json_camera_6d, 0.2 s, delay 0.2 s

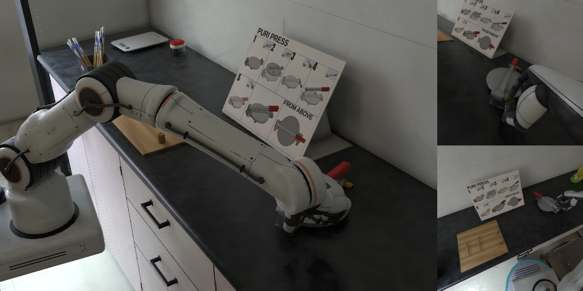R 179 170 1225, -13 68 72, 68 -47 57, 4, tips 24 47 154, 26 83 157, 9 63 92, -15 60 82, -31 59 74. Base. Camera 798, -6 -87 -49
{"arm": {"position": [0.179, 0.170, 1.225], "rotation": [-0.726, -0.558, 0.402, 0.676, -0.471, 0.567], "gripper": 0.004, "thumb": [0.024, 0.047, 0.154], "index": [0.026, 0.083, 0.157], "middle": [0.009, 0.063, 0.092], "ring": [-0.015, 0.060, 0.082], "little": [-0.031, 0.059, 0.074]}, "base": [0.000, 0.000, 0.000]}

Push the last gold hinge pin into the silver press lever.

{"arm": {"position": [0.179, 0.170, 1.225], "rotation": [-0.726, -0.558, 0.403, 0.676, -0.471, 0.567], "gripper": 0.015, "thumb": [0.024, 0.041, 0.154], "index": [0.025, 0.091, 0.157], "middle": [0.009, 0.062, 0.100], "ring": [-0.015, 0.059, 0.085], "little": [-0.031, 0.057, 0.079]}, "base": [0.000, 0.000, 0.000]}
